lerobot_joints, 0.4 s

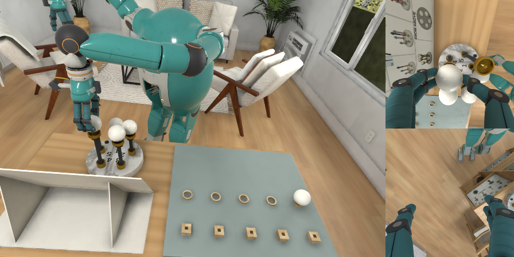R joints -20 134 45 106 131 -87 -54, 352 -305 326, 0 0 -100, 0 100 0, 126, tips 0 -75 146, 12 74 147, -12 74 147. L joints 95 47 -65 65 -87 101 -103, 566 190 224, -1 -1 -100, -79 -62 1, 43, tips 0 31 145, 12 -30 146, -12 -30 146. Torso joints 486. Base. Camera 833 721 646, -66 -43 -62, -60 79 10
{"right_j1.pos": -20.0, "right_j2.pos": 134.4, "right_j3.pos": 44.8, "right_j4.pos": 105.7, "right_j5.pos": 131.3, "right_j6.pos": -86.8, "right_j7.pos": -53.7, "right_grip.pos": 100, "right_thumb_x.pos": 0.0, "right_thumb_y.pos": -74.9, "right_thumb_z.pos": 145.6, "right_index_x.pos": 11.5, "right_index_y.pos": 73.7, "right_index_z.pos": 146.7, "right_middle_x.pos": -11.5, "right_middle_y.pos": 73.7, "right_middle_z.pos": 146.7, "left_j1.pos": 95.3, "left_j2.pos": 46.7, "left_j3.pos": -65.3, "left_j4.pos": 65.2, "left_j5.pos": -87.0, "left_j6.pos": 100.9, "left_j7.pos": -102.6, "left_grip.pos": 34, "left_thumb_x.pos": 0.0, "left_thumb_y.pos": 30.6, "left_thumb_z.pos": 144.9, "left_index_x.pos": 11.5, "left_index_y.pos": -29.6, "left_index_z.pos": 146.4, "left_middle_x.pos": -11.5, "left_middle_y.pos": -29.9, "left_middle_z.pos": 146.4, "t1.pos": 486.3, "forward.pos": 0.0, "left.pos": 0.0, "turn_left.pos": 0.0}

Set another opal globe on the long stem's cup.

{"right_j1.pos": -20.0, "right_j2.pos": 134.5, "right_j3.pos": 44.9, "right_j4.pos": 105.6, "right_j5.pos": 131.3, "right_j6.pos": -86.8, "right_j7.pos": -53.7, "right_grip.pos": 100, "right_thumb_x.pos": 0.0, "right_thumb_y.pos": -74.9, "right_thumb_z.pos": 145.6, "right_index_x.pos": 11.5, "right_index_y.pos": 73.6, "right_index_z.pos": 146.8, "right_middle_x.pos": -11.5, "right_middle_y.pos": 73.6, "right_middle_z.pos": 146.8, "left_j1.pos": 94.9, "left_j2.pos": 46.6, "left_j3.pos": -64.8, "left_j4.pos": 65.4, "left_j5.pos": -87.7, "left_j6.pos": 100.9, "left_j7.pos": -152.7, "left_grip.pos": 23, "left_thumb_x.pos": 0.0, "left_thumb_y.pos": 10.0, "left_thumb_z.pos": 139.0, "left_index_x.pos": 11.5, "left_index_y.pos": -12.8, "left_index_z.pos": 142.3, "left_middle_x.pos": -11.5, "left_middle_y.pos": -14.3, "left_middle_z.pos": 143.3, "t1.pos": 486.1, "forward.pos": 0.0, "left.pos": 0.0, "turn_left.pos": 0.0}
